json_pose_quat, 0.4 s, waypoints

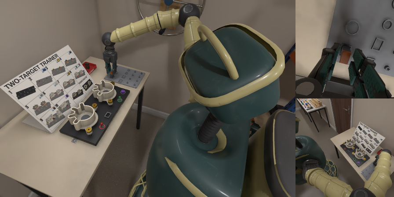R 752 -376 64, 0 0 -100, -98 -22 0, 30. Base. Camera 101 324 737, 31 -64 -70, -85 -51 9
{"arm": {"position": [0.752, -0.376, 0.064], "rotation": [0.000, 0.781, -0.625, 0.000], "gripper": 0.030}, "base": [0.000, 0.000, 0.000]}

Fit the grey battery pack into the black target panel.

{"arm": {"position": [0.752, -0.376, 0.054], "rotation": [0.000, 0.781, -0.624, 0.001]}}
